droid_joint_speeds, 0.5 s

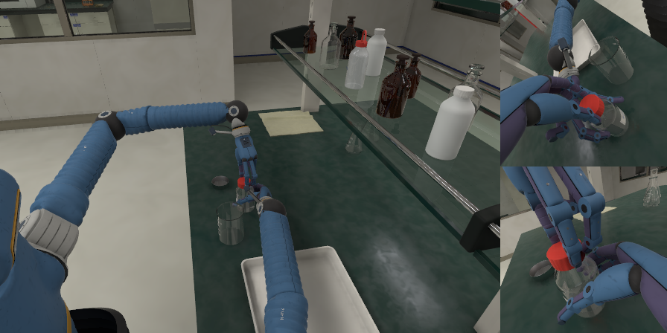R joints 92 -5 -91 76 109 -24 42, 607 517 54, -58 62 -53, 72 69 2, 73, tips 13 -4 143, 24 81 142, 7 87 142, -11 86 137. L joints 138 80 -120 100 129 -78 -60, 616 543 136, -1 1 -100, -22 98 1, 37, tips 23 -40 145, 27 -96 144, 4 -88 142, -9 -23 72. Torso joints 242. Camera 447 -427 846, 16 81 -56, 98 -20 0

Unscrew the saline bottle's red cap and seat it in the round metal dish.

[-0.01, 0.00, 0.00, 0.00, 0.00, 0.00, -0.01, 0.49, 0.006, 0.000, 0.000, -0.001, 0.003, 0.002, -0.001, 0.002, 0.000, 0.000, 0.000, 0.000, 0.07, 0.26, 0.10, 0.51, -1.11, 0.34, 2.04, 0.81, 0.000, 0.000, 0.000, 0.000, 0.000, 0.000, 0.000, 0.000, 0.000, 0.000, 0.000, 0.000, 0.001]
